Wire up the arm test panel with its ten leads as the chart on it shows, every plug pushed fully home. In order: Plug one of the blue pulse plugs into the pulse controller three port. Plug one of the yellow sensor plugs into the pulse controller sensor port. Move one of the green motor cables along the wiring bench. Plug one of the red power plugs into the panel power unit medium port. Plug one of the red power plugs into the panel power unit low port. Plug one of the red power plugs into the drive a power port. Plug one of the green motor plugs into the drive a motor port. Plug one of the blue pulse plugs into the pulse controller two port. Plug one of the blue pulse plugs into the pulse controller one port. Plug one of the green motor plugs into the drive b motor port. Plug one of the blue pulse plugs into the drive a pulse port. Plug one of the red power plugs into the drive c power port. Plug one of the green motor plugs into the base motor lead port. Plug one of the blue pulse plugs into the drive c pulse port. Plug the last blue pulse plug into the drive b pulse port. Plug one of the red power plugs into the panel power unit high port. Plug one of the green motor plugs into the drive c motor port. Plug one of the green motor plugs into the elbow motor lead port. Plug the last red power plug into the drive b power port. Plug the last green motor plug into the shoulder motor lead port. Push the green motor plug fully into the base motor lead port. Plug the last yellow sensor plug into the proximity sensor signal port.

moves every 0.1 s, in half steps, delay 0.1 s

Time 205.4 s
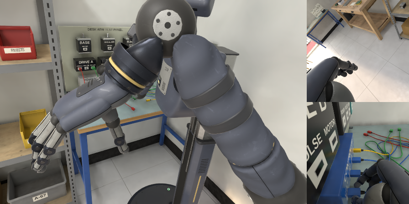C527 R444649612483577561595496531006t511534622i516567626m507545563r490543556l478542551e496634532 L480559315500600500597500522096t515512623i521394624m504394625r487393622l472396602e559568311

R533470460501464502500t503490502i500504499m500500506r500499504l500499503
R535472466501462502500m500500506r500497504l501498505
R534474473500462500500i501499500m500500506r500498504l501499504e588512496
R531482477500462500500t501499500i500499500r500499505e589504500
R529492484501462502500i500499500
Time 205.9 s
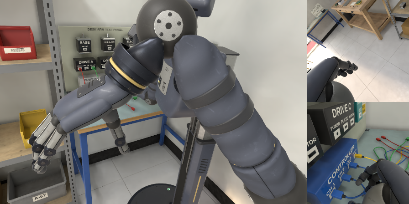C527 R452642602463577552579496561020t514523624i515572625m507544572r490540563l479539558e519639529 L480559314500600500597500522096t515512623i521394624m504394625r487393622l472396602e559568311

R528494489501462502500m499500501l500500502
R528494489500462500500
R528494487500462500500e589482500
R528494489501460502500m500500501e601468515
R528494489501460502500e608452526
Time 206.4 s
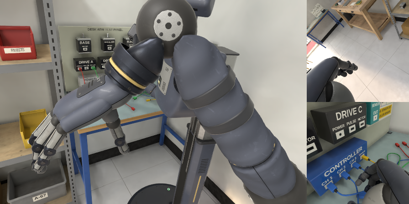C527 R459640598447576536552497585019t515523624i515571625m506544574r490540566l478539560e544634530 L480559314500600500597500522096t515512623i521394624m504394625r487393622l472396602e559568311

R530494488499462502500e603444523
R530494490499462502500e598436520
R529494491498462501500e592434513
R528494489498460501500e581430510
R526494489501460502500e576426507
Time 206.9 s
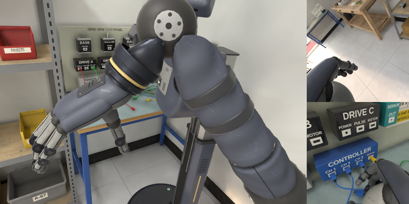C527 R467638594437576514519498598019t515523624i515571625m506544574r490540566l478539560e569618535 L480559315500600500597500522096t515512623i521394624m504394625r487393622l472396602e559568311

R526494489501462502500
R526494489498462501500e558424510
R526494489498460501500e547430506
R526492489498462501500e540434504
R526492489498462501500e529448501
